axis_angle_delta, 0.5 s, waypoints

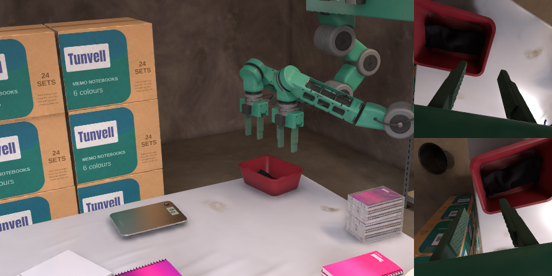R 340 -254 173, 0 0 -100, -18 98 0, 56. L 307 -78 172, 0 0 -100, -17 98 0, 56. Base. Camera 1252 1371 790, -38 -87 -32, -91 42 -4

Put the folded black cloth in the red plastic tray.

done
